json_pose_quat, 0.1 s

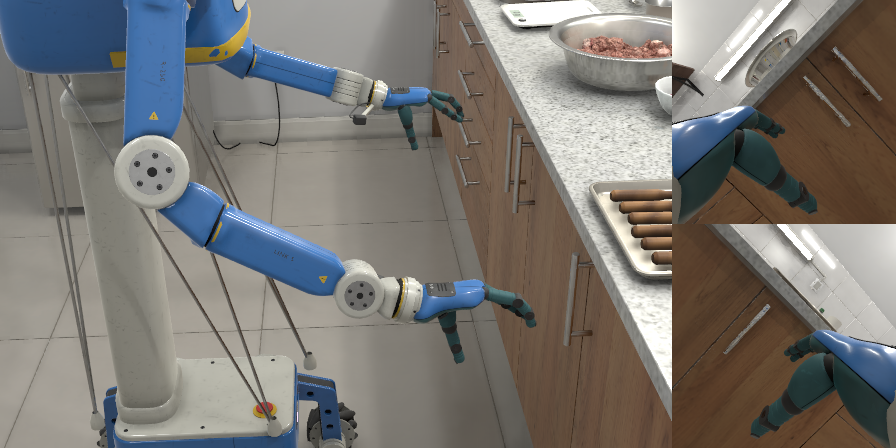R 494 -394 737, 56 0 -83, 83 0 56, 96, tips 15 -12 123, 21 106 124, 4 107 125. L 500 368 738, 56 0 -83, -83 0 -56, 96, tips 15 12 123, 21 -102 126, 4 -106 126. Base. Camera 273 -1526 1555, 0 88 -48, 100 -2 -4
{"right": {"position": [0.494, -0.394, 0.737], "rotation": [0.208, 0.675, 0.676, 0.209], "gripper": 0.096, "thumb": [0.015, -0.012, 0.123], "index": [0.021, 0.106, 0.124], "middle": [0.004, 0.107, 0.125]}, "left": {"position": [0.500, 0.368, 0.738], "rotation": [0.208, -0.674, 0.677, -0.209], "gripper": 0.096, "thumb": [0.015, 0.012, 0.123], "index": [0.021, -0.102, 0.126], "middle": [0.004, -0.106, 0.126]}, "base": [0.000, 0.000, 0.000]}

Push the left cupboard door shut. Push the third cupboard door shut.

{"right": {"position": [0.493, -0.395, 0.738]}, "left": {"position": [0.499, 0.368, 0.738], "index": [0.021, -0.106, 0.124]}}
